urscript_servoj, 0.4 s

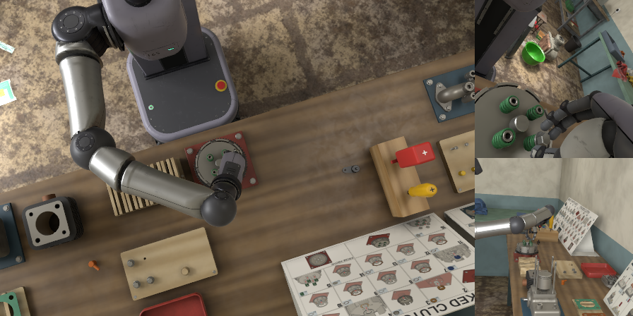R joints 102 11 91 63 -44 -98 -88, 456 71 119, 0 0 -100, -83 56 0, 16, tips 13 25 104, 20 54 105, 5 54 106, -8 34 55. Torso joints 621. Base. Camera 548 61 1122, -11 3 -99, 30 95 0
servoj([1.7740, 0.1972, 1.5902, 1.1049, -0.7682, -1.7114, -1.5323])
rq_move(203)
set_thumb([0.013, 0.025, 0.104])
set_index([0.020, 0.054, 0.105])
set_middle([0.005, 0.054, 0.106])
set_ring([-0.008, 0.034, 0.055])
set_torso([0.621])
set_base([0.000, 0.000, 0.0000])

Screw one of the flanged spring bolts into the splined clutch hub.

servoj([1.7791, 0.0790, 1.5769, 0.9525, -0.7813, -1.8940, -1.7793])
rq_move(247)
set_thumb([0.013, 0.031, 0.104])
set_index([0.020, 0.047, 0.105])
set_middle([0.005, 0.044, 0.106])
set_ring([-0.008, 0.034, 0.056])
set_base([0.000, 0.000, 0.0003])
